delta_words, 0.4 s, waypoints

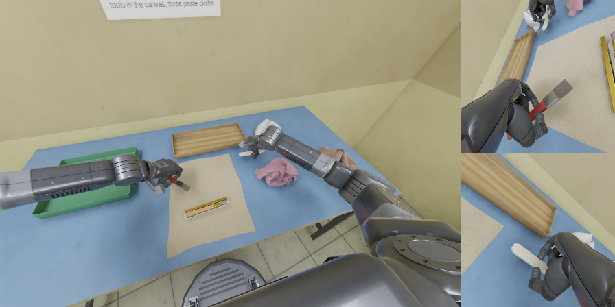R 107 574 517, 0 100 1, -25 -1 97, 7, tips 18 31 107, 18 62 108, 7 45 62, -10 43 56, -22 41 51. L -226 548 344, -9 99 6, -57 0 -82, 4, tips 18 -33 107, 18 -59 108, 6 -45 63, -10 -43 56, -22 -42 51. Base. Camera 602, 1 74 67, 100 -1 0

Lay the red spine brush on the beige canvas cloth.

R right 1 tipaway 0 close 7t500507497i502490494m500499501r500500500l500499500 L right 64 up 2 near 37 ccw 27 tipright 1 close 4t501492496i501508496m500501501r500501500l500500501 B500500500
